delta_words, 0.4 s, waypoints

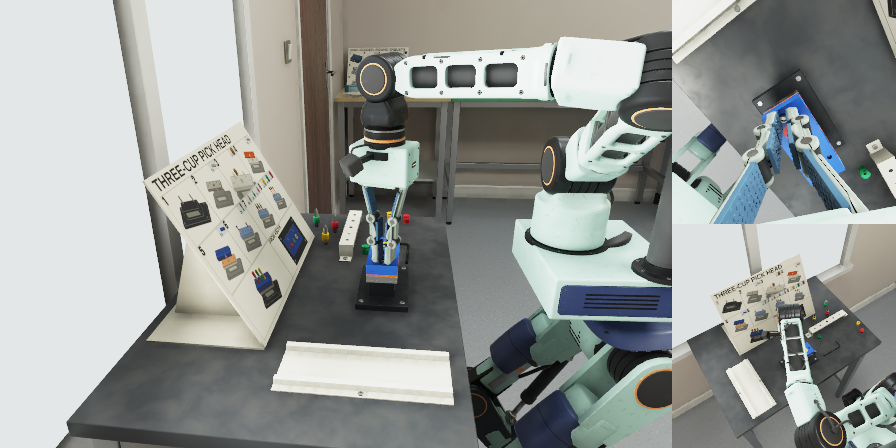R 72 361 764, 1 100 0, -90 0 44, 8. Camera 1314, -1 38 93, 100 2 0

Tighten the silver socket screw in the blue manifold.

R left 1 up 1 near 3 tipaway 0 open 15
